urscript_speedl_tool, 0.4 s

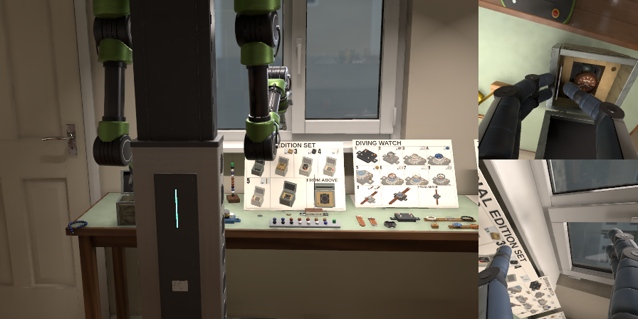R 190 245 2066, 26 36 90, 10 -93 35, 126, tips 0 -75 146, 12 74 147, -12 74 147. L -380 543 1879, 6 100 1, -99 6 -8, 13, tips 0 16 145, 12 -15 147, -12 -15 146. Base. Camera 656, 0 21 98, 100 2 0

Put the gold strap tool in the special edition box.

speedl(in_tool([0.000, 0.000, 0.000, 0.00, 0.00, 0.00]), a=5) # right
rq_move(0) # right
set_thumb([0.000, 0.000, 0.000]) # right
set_index([0.000, 0.000, 0.000]) # right
set_middle([0.000, 0.000, 0.000]) # right
speedl(in_tool([-0.010, -0.070, -0.036, 0.17, -0.06, -0.40]), a=5) # left
rq_move(181) # left
set_thumb([0.000, 0.032, 0.000]) # left
set_index([0.000, -0.028, -0.001]) # left
set_middle([0.000, -0.027, 0.000]) # left
set_base([0.000, 0.000, 0.000])
